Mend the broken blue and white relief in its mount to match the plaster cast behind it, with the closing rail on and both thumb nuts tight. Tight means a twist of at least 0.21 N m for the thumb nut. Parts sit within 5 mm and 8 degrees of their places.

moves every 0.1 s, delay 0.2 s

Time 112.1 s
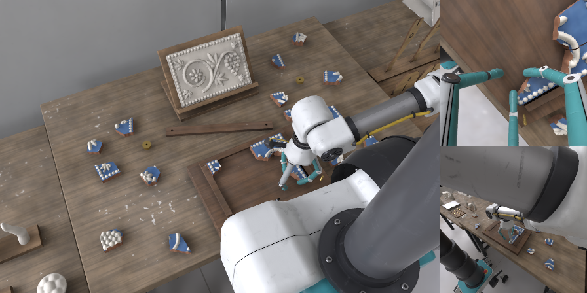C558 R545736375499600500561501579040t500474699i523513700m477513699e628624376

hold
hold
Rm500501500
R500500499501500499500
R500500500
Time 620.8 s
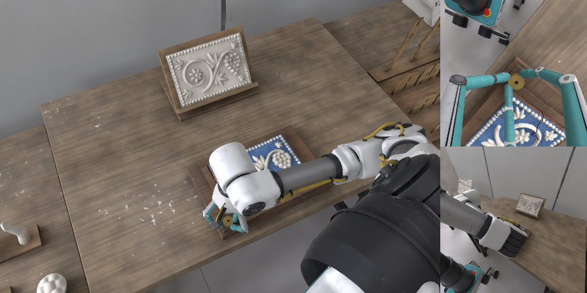C558 R501734341500600499440501580019t500486698i518507699m486497697e590666356

Rt500499500i501502500m499503500
Rt500499500i502502500m499503500
Rt500496500i504503500m496507501
Rt500494501i503503501m494511502
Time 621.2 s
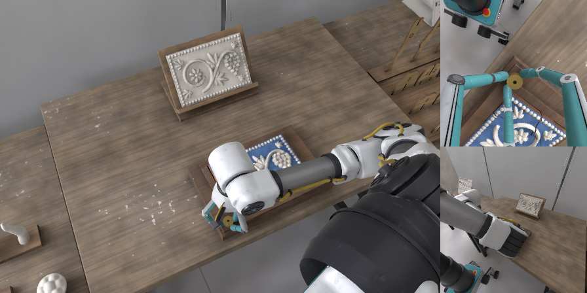C558 R501734341500600499440501580024t500483698i519509699m483497697e590666356

Rt500493501i500502501m494512502
Rt500496501m498509501
R500499499500499500500i499500500m501504500
R500500499500494500500m502501500
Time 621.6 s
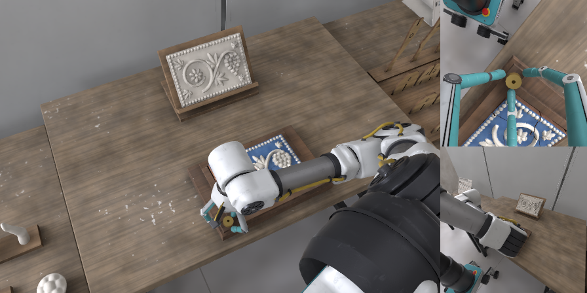C558 R500734342499600499440500580036t500476699i522512699m477510699e590666356

R500500499500488500500
R500500498500484500500
R500501498500483500500
R500501498500484500500
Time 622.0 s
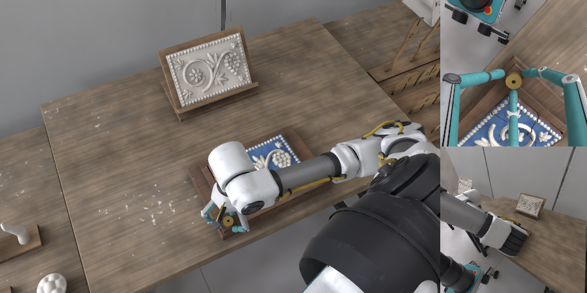C558 R500734342500600499433500575036t500475699i521512699m478512699e590666357

R500501499500486500500
R500500499500491500500
hold
hold
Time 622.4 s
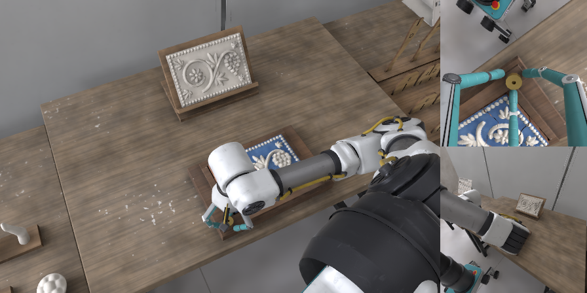C558 R500734342500600499421500561036t500475699i521512699m478512699e590664358

hold
Rt500504500i496498500m504498500
hold
Rt500504500i496498500m504498500
Rt500504500i500501500m504498500
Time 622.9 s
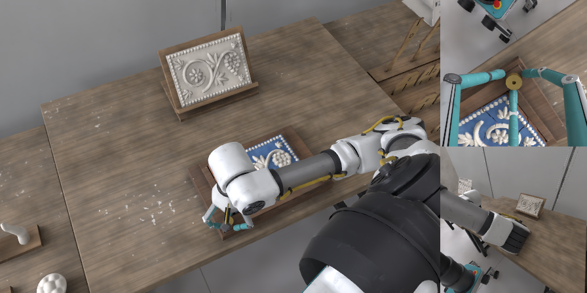C558 R500735342500600499420500560032t500478699i519511699m480511699e590664359

Rt500501500i498499499m501500500
Rt500506498i490495497m508496497
Rt500506498i488493497m509495497
Rt500508498i488493497m511494497
Rt500509497i488493496m511494496
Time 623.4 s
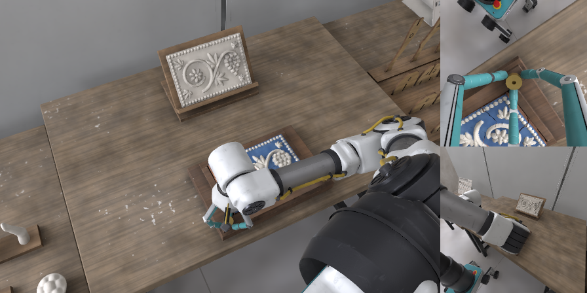C558 R500735342500600499420500560024t500482699i516509699m484509699e590664359

Rt500510497i487492495m513493496
R500499498500502500500t500510497i485491495m514492495
R499499498500505500500t500511497i484491494m515492495
R499499498500509500500t500512496i482490493m517491494
R499499498500511500500t500513496i481489492m518490493
R499499498501512500500t500515495i479489491m519489492
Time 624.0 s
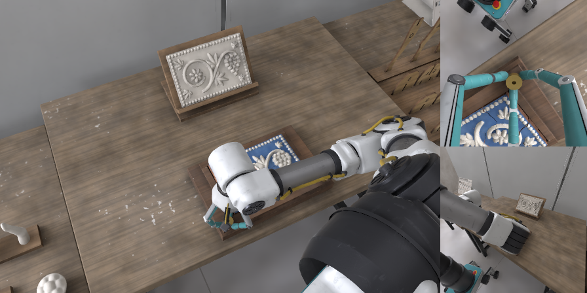C558 R500735342500600499421500561021t500483698i515509699m485508699e590664359

R499499498501512500500t500516495i477489491m519488492
R499499497500510500500t500517494i475489490m520486491
Rt500518494i473489489m520485491
R499499498t500519493i472489488m521483489
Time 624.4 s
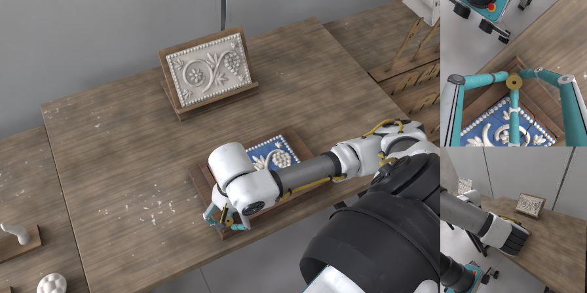C558 R501735342500600499430500571021t500483698i516507699m487509698e590665357

Ri470489488m523482489
Rt500521492i470488487m524481488
Ri469488486m526480487
R499499499501502500500t500522492i468487486m527479486
R499499499501504500500t500523491i466487485m529477485
R500499499500506500500t500524491i465487484m530477484
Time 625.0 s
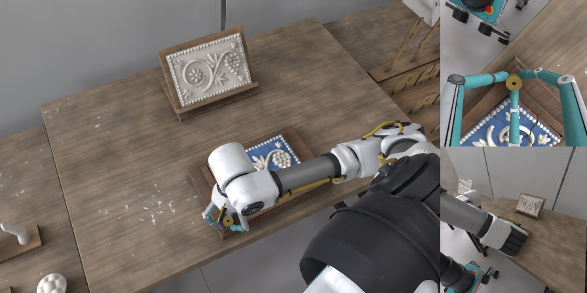C558 R500735341500600499433501575020t500484698i515507698m486510698e590666357

R500498499500507500500t500525490i464487483m531476483
R500498499500506500500t500526490i463487483m532475482
Rt500527489i461486481m533473481
Rt500528489i460486481m534472480
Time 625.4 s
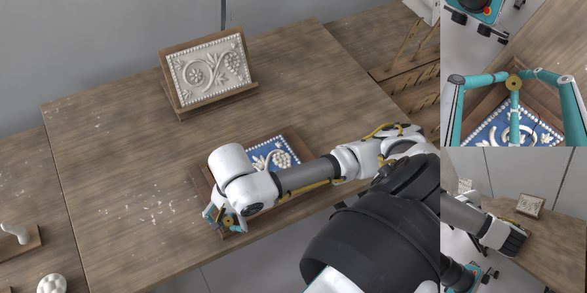C558 R500735342500600499438500578020t500484698i515506698m486510698e590667356

Rt500529488i458486480m535471479
Ri457486479m536470478
Rt500531487i456486478m537469477
R500498499500502500500i455486477m538468476
R500498499500504500500t500532486i454485476
R500498499500505500500
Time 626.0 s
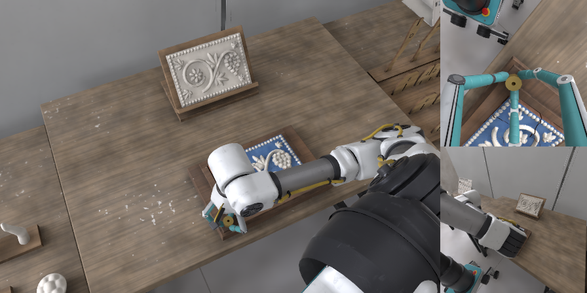C558 R500735341500600499440500580019t500484698i514506698m486510698e590667356

Ri454487476
Ri453487476m538466476
hold
Ri453488476m537465475
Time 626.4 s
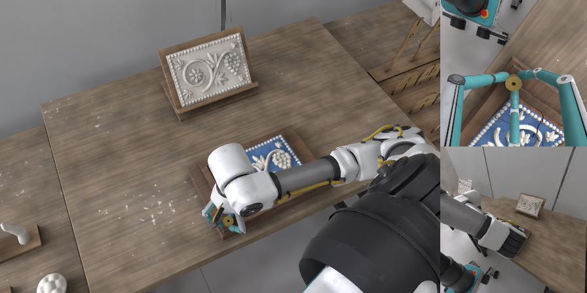C558 R500735341499600499443500582019t500485697i514505698m486510699e590667355

hold
Rt500516494i476492490m521482490
Rt500501500i500500501m501500500
Rt500499500i501501500m499501500
Rt500499500i501501500
Rt500499499i500501499m498500500
Rt500498500i501502500m498500500
Rt500494500i505505500m495502500
Rt500493501i505506500m495501500
Rt500496501
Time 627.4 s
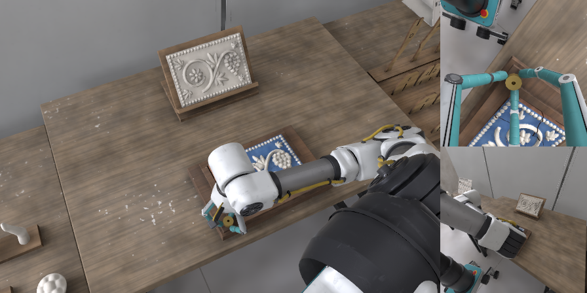C558 R500735342499600499444500583027t500481698i518507699m483512699e590667355

Rt500499501i501502500
Rt500500501i500501501
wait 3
R500499499500494500500
R500499499500487500500t500505499i493496498m506496499
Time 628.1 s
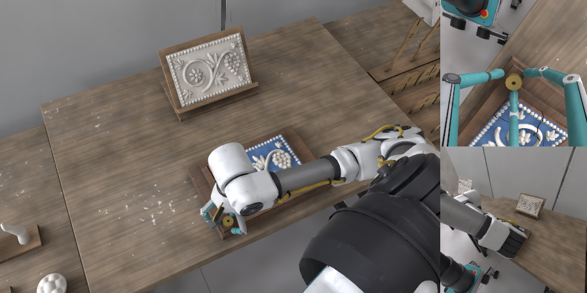C558 R500735342499600499444500583038t500475699i522513700m479513699e590667355

R501499499500481500500t500502500i498499500m501499500
R501499499500480500500t500508498i490494497m509495497
R501499499500481500500t500500501i501501501m499501501
R500499498500483500500
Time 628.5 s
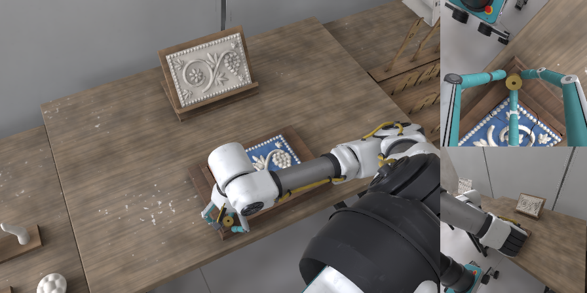C558 R500735342500600499432500573030t500478699i518511699m482511699e590666356

R500499498500489500500i503502501m496502502
Rt500499500
Ri501500500
Rt500504500i498498500m502499500
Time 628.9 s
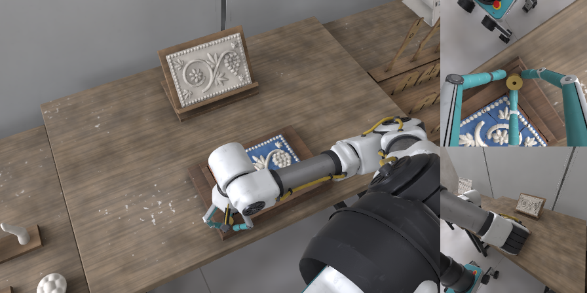C558 R501735341500600499420500560031t500478700i519511699m481511699e590664358

Rt500505500i496497500m504498500
Rt500505500
Rt500504499i496498499m505498499
Rt500516494i481489492m519490492
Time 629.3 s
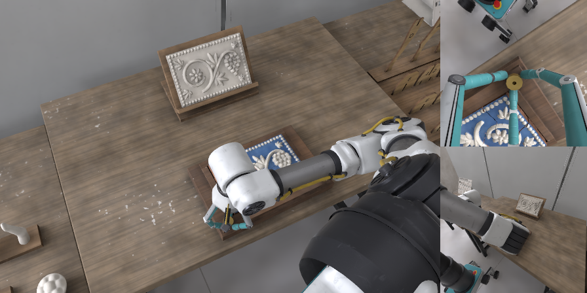C558 R501734341500600499420500560025t500482700i517510699m483509699e590664358

Rt500526489i468482485m532482485
Rt500526489i467481484m532481484
Ri466480484m533481484
Rt500522491i469482485m530483486
R499498499500504500500t500518494i474485489m525487490e502496502
R499498499500508500500t500520493i472484487m527486488
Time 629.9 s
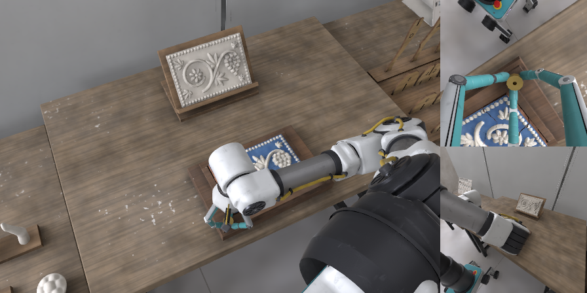C558 R501735341500600499420500560020t500486698i515509699m485508698e590664358

R499498499501511500500t500523491i468482485m530484486
R499499499501511500500t500526490i464480483m533481484
R499498498501511500500t500527489i462481482m534480483
R498498498500512500500i463482482m533480483
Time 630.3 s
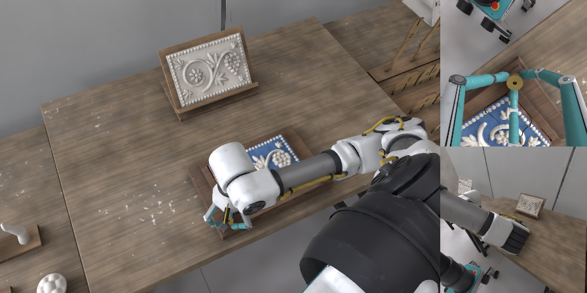C558 R501735342500600499424501565020t500485698i516508699m486509698e590664358

R498498498500512500500i463484483m531480484
R498498498500511500500t500526490m530479484
R498498498500511500500t500525490i462486483m529478484
R497498498500510500500
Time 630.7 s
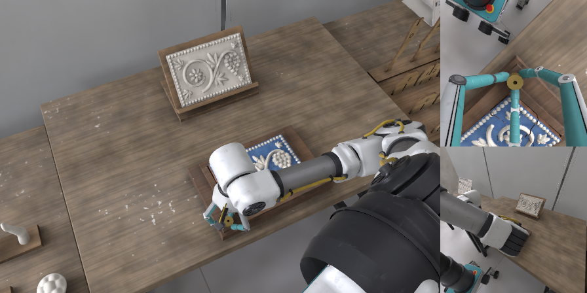C558 R501735342500600499433500575020t500485698i518506699m488510698e591665357

R498498499500508500500i462488484m527476485
hold
Ri464490484m529475484
Rt500524490i464491484m528475484
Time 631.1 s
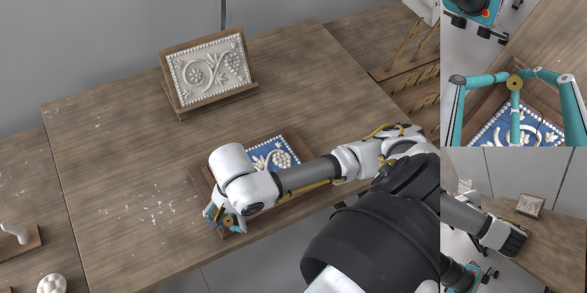C558 R500735341500600499442501582019t500485698i516505698m487511698e590667356

Rt500524491i464492485m527474485
Ri464493485
Rm526473485
Rt501523491i464494485
hold
Rt501523491i464495485m525473485
hold
Rt501523491i463496485m525471484
hold
Rt501524491i462495484m526470484
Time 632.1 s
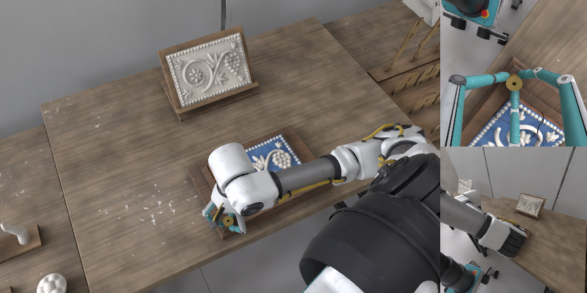C558 R500735341499600499443501582019t500485698i515506698m486511699e590667356

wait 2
Ri462497484
hold
Rt501523491i463498485m525469484
hold
Rt500517494i475492490m522482489
Rt500506498i490499497m507492497
Rt500499500i501500500m500501500
Rt500499500i501501500m499501500
Rt500499500i501502500m498501500
Rt500499500i500502500m498501500
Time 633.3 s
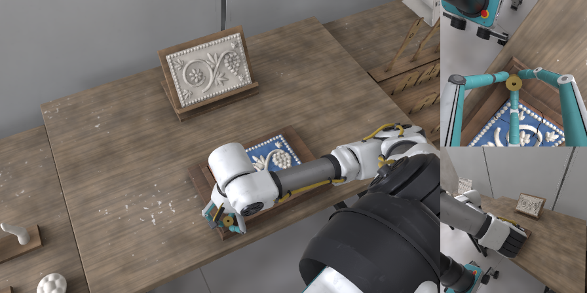C558 R500735341499600499443501582022t500484698i516506699m485511699e590667356

Rt500497500i502503500m497502500
Rm498501500
hold
Rt500498500i501502500m499500500
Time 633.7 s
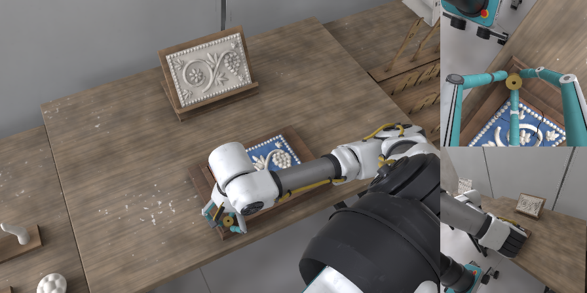C558 R500734342499600499443500582029t500480699i519509699m482513699e591666356

R500499498500499500500t500498500i501502500m498500500
R500498498500493500500t500497501
R500497498500486500500t500499500i499500500m500498500
R500496499501481500500t500499501i500501501m500499501
R499495499501481500500
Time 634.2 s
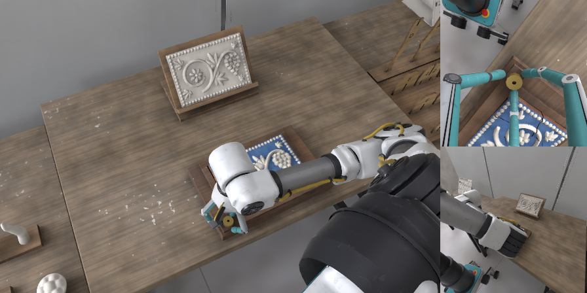C558 R501734342500600499440501580034t500477699i520511699m480513699e591666356

R499496499500487500500
hold
hold
hold
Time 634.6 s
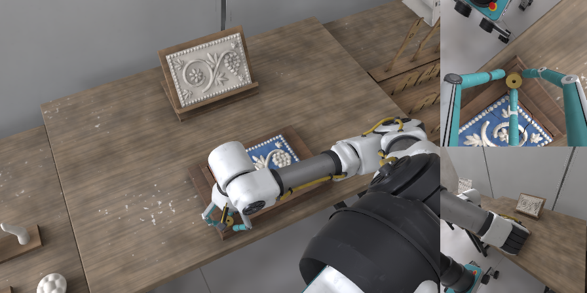C558 R500733342500600499426500567034t500476700i520512700m480512700e590664358

Rt500504500i497498500m504498500
Rt500506500i495497500m505497500
Rt500506500i495497500m505497500
Rt500505499i494496498m507496498
Rt500514495i482490493m518490493
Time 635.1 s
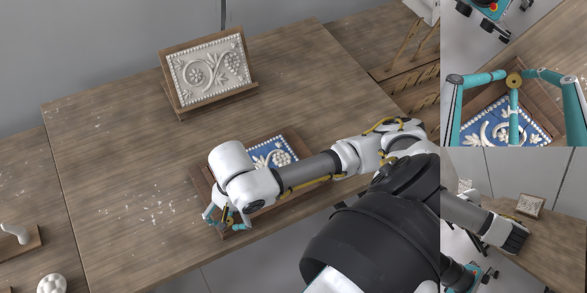C558 R500733342500600499425500567028t500480700i518510700m483510700e590664358

Rt500520492i475486489m525486489
Rt500517494i478487491m522488491
Rt500517494i477487490m522487490
R499498498500502500500t500515495i478487491m520488491
R499498498500511500500t500512496i482490493m517490493
R499498498500522500500t500514496i480489492m519490493
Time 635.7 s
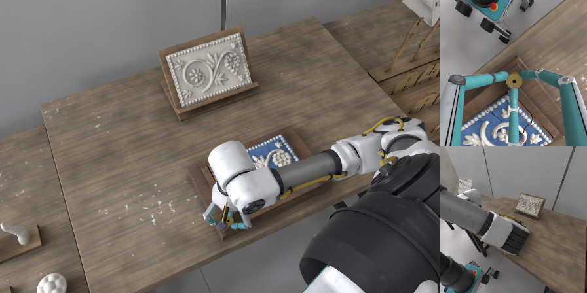C558 R501733342500600499425501567021t500484699i515509699m486508699e590664358

R498498497501531500500t500517494i476487490m522487491
R498498497501534500500t500521492i471486487m525484488
R498498497501530500500i470488487m526481487
R498498498500523500500t500519493i471492489m524480488
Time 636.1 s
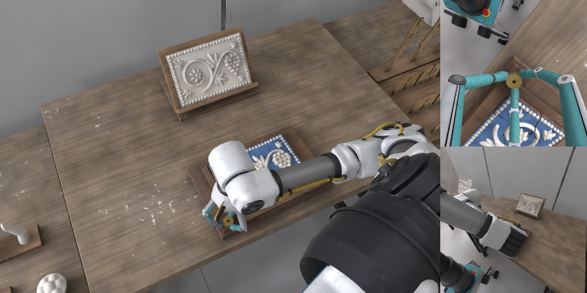C558 R500733342500600499445500583020t500484699i516506699m487511699e590666356

R498498498500514500500i471494489m522477488
Ri470495489m522475488
Ri470497489m520474488
hold
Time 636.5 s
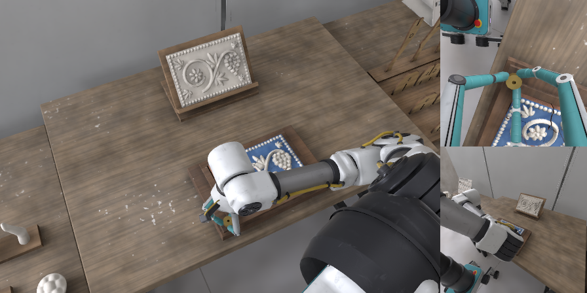C558 R500733341500600499468501595020t500485698i516503698m488513699e590670352

Rt500518494i470500490m519472488
hold
Rt500517494i470501489m518471487
Ri470502489m518470487
hold
Rt500519494i468501489m521469486
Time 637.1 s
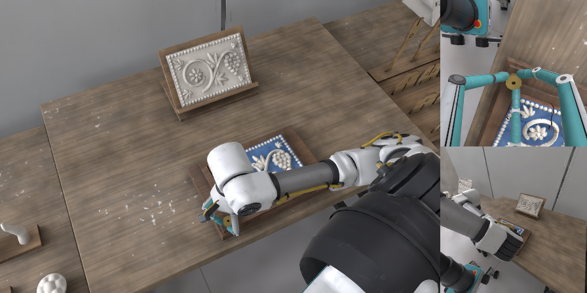C558 R500733341500600500468500595020t500485698i514504698m486513699e590670352

Rt500520492i466500487m524468484
Rt500521492m525467484
Rt500520493i467500488m524468484
Rt500521492i466500487m526467483
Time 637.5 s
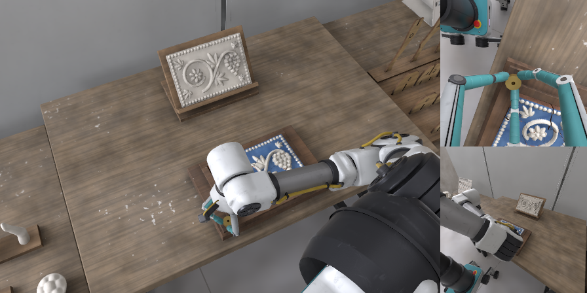C558 R500733341500600500468500595019t500485698i513506698m485511700e589670352

hold
hold
hold
hold
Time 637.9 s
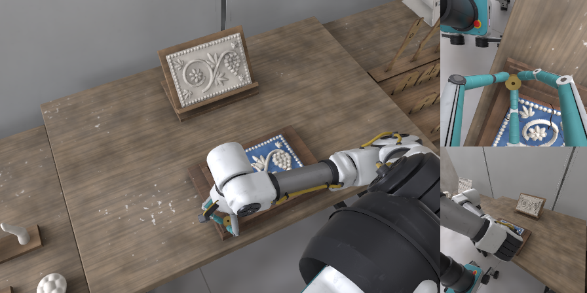C558 R500733341500600500468500595019t500485698i513506698m484511700e589670352

Ri466501487m527466482
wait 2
R501499499500503500500
R502499499500506500500e505496501
R502499499500508500500t500522492m529467481
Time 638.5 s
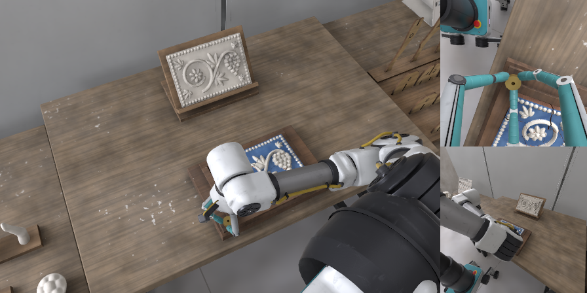C558 R500733341500600500468500595019t500485698i512507698m483510700e590670352

R502498499500508500500i466499486m530467481
Ri465499486
hold
hold
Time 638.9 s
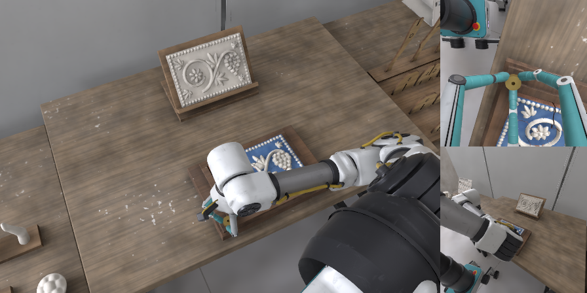C558 R500733341499600499474500597020t500485698i512508698m483509700e590670352

Rt500521493i466500487m530468481
hold
hold
Rt500520493i468500488m530469482
Rt500519493i469500488m529470482
Ri470500489m528471483
Rt500518494i471500490
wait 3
Rt500509497i487498495m515486493
Rt500501500i500500501m500500501
Rt500499500i501501500m499500500
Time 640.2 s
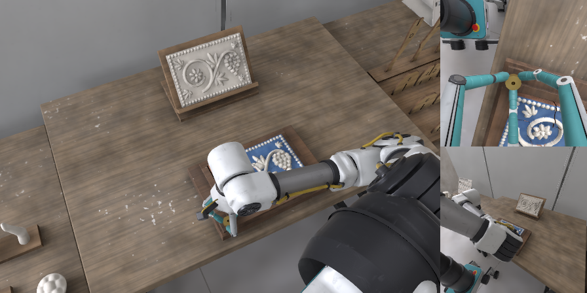C558 R500733341499600499476500597020t500485698i513508699m483509700e590670352

Rt500499500m498500500
Rt500498499i500502499m498500499
Rt500498500i501502500m498501500
Rt500491501i507506500m494503500
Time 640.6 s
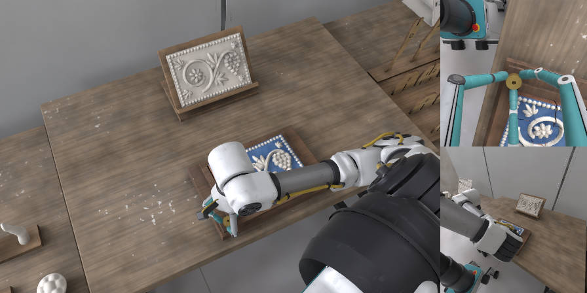C558 R500733341499600499476500597025t500483698i516508699m481510700e590670352

Ri509507500m496503500
Ri507504500
Rt500498500i502501500
hold
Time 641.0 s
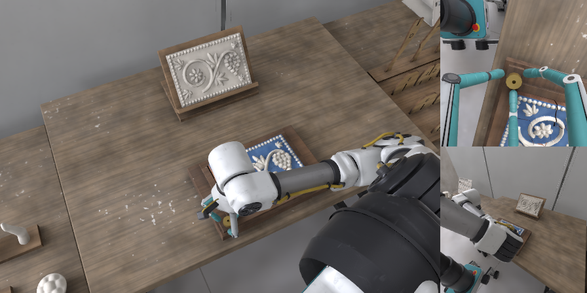C558 R500733342499600499476500597041t500474699i524514699m476513700e590670352

Ri499499500
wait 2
R500494499
R499487499500499500500t500498500i501501500m498501500
R499474501500497500500
R500465503500493500500t500497500i503502500m498502499
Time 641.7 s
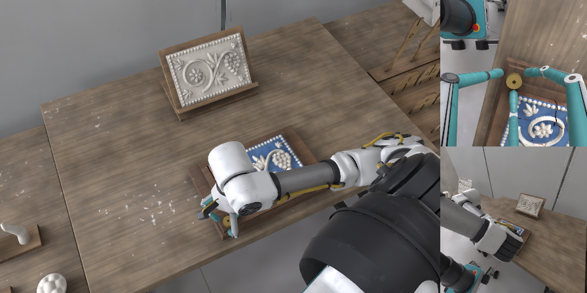C558 R500732342499600499476500597041t500473699i524514699m476513700e590670352

R501466510500488500500t500492500i507504500m494504499
R503475517500483500500t500497500i503501500m498501500
R503483523500480499500t500494500i505503500m494503500
R503487526500478500500
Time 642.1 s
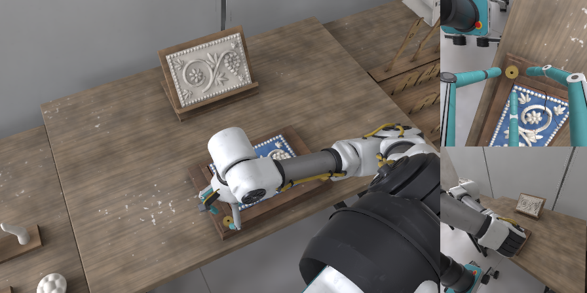C558 R500722344499600499467500594053t500467699i529517699m472517699e589667356

R502489526500478500500t500491500i507505500m492505500
R503489527500478500500t500498500i502501500m498501500
R503488526500478500500t500494500i506503500m495503500
R503488526500478500500t500497500i503501500
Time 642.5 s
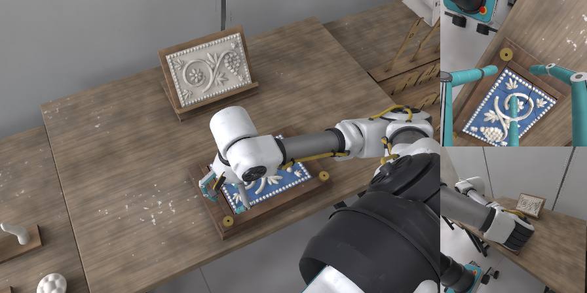C558 R501718353499600499444500583066t500460699i534520699m466520699e591660362

R506489525500478500500t500492500i508504500m493504500
R509489524500478500500t500498500i502501500m498501500
R515488523501477500500t500494500i506504500m494503500
R520488522501477500500t500498500i502502500m497501500
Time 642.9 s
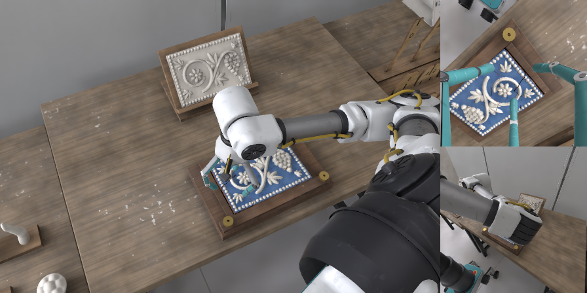C558 R502715362500600499424501565078t500454699i540523699m461523699e593653366

R524489522500478500500t500492500i507504500m493504500
R525489522500478500500t500498500i502501500m498501500
R525490523500478500500t500493500i506503500m494504500
R525490523500478500500t500498500i502501500m498501500
